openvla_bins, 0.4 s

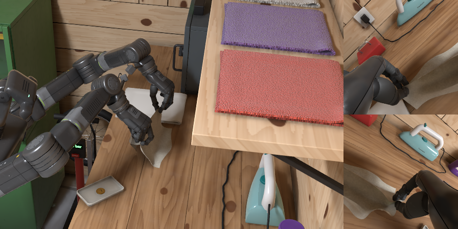R -104 83 1703, -3 79 61, 95 21 -23, 0, tips 13 39 123, 24 49 125, 6 60 124, -10 43 56, -22 42 51. L -39 -21 1855, -7 87 49, -94 -23 27, 0, tips 17 -35 124, 24 -48 125, 6 -47 124, -10 -43 56, -22 -41 51. Camera 1103, 5 -83 -55

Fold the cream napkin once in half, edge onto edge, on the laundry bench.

99 103 110 128 119 122 0 128 127 128 128 128 128 128 128 128 128 128 128 128 128 128 89 103 116 128 119 122 0 128 128 128 128 128 128 128 128 128 128 128 128 128 128 128
